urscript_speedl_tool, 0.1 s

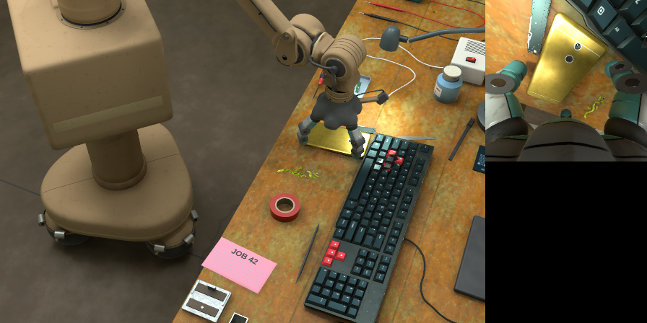R 182 1042 985, 0 100 0, -35 0 -94, 116, tips 0 -69 120, 59 34 120, -59 34 119. Camera 1080, -2 75 66, 100 2 0

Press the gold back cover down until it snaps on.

speedl(in_tool([-0.004, 0.001, 0.000, 0.00, 0.00, 0.00]), a=5)
rq_move(30)
set_thumb([0.000, 0.000, 0.000])
set_index([0.000, 0.000, 0.000])
set_middle([0.000, 0.000, 0.000])
